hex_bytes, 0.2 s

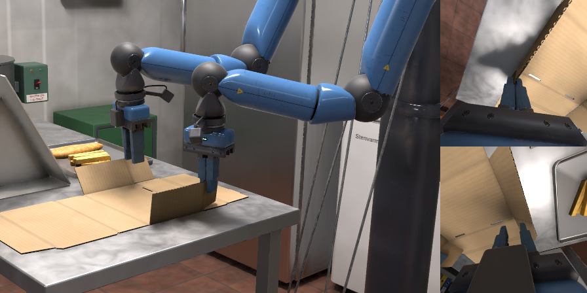R -181 441 1625, 7 100 4, -54 0 84, 28. L -7 457 1469, 2 100 5, -89 -1 46, 6. Base. Camera 512, 1 25 97, 100 -4 0

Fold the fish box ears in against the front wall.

8C68EF7BA7E68A768A777800800800800800800EBC800800800
